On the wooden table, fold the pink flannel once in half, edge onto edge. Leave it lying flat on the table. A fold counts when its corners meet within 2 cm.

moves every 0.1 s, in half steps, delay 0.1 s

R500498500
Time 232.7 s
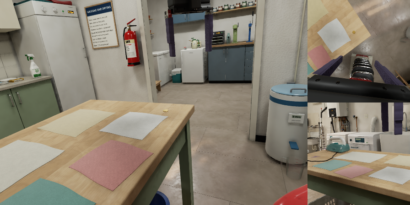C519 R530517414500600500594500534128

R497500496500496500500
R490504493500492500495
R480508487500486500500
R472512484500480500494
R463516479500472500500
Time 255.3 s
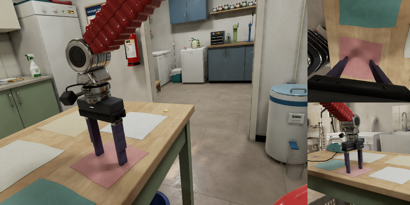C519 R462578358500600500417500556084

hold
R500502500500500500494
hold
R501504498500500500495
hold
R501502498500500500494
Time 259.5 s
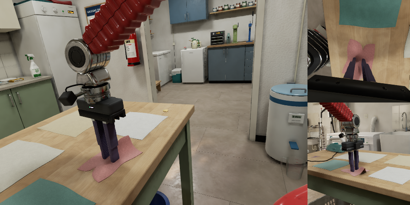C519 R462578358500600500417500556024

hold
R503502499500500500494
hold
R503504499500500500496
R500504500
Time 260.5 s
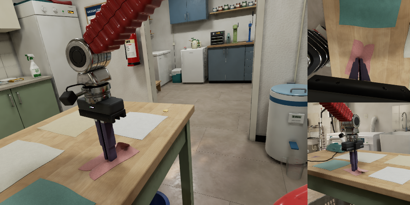C519 R462578358500600500417499556005

R500504500
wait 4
R501502498
hold
hold
R500504500
hold
hold
hold
R501502498
hold
hold
R500504500
hold
hold
hold
R501502498
hold
hold
R500504500
hold
hold
hold
R501502498
hold
hold
R500504500
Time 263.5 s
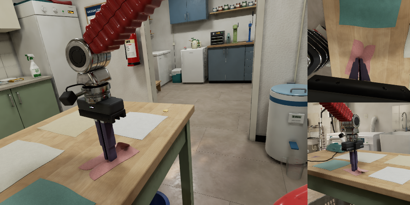C519 R462578358500600500417500556005

hold
hold
hold
R501502498
hold
hold
R500504500
hold
hold
hold
R501502498
hold
hold
R500504500
hold
hold
hold
R501502498
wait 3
R500498500
hold
R500498500500500500495
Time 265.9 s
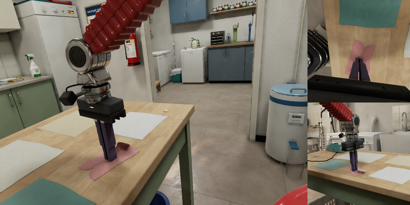C519 R462578358500600500417499556005

hold
hold
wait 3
R500498500500500500514
R500498500500500500512
hold
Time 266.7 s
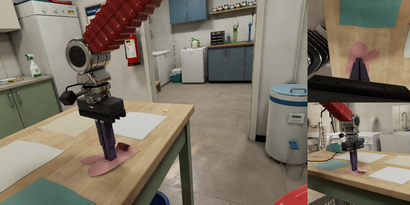C519 R462577358500600500417500556003

hold
hold
hold
hold
hold
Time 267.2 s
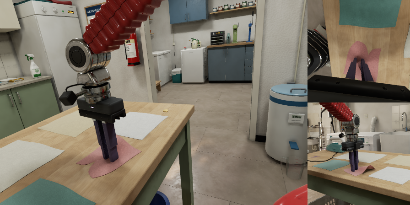C519 R462578358500600500417500556017

R500498500500500500515
hold
hold
hold
hold
hold
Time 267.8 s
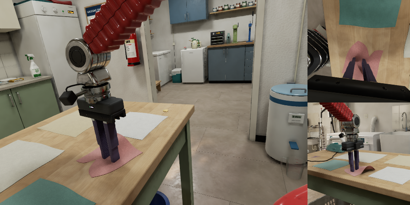C519 R462578358500600500417500556030

R501498498500500500521
hold
hold
hold
hold
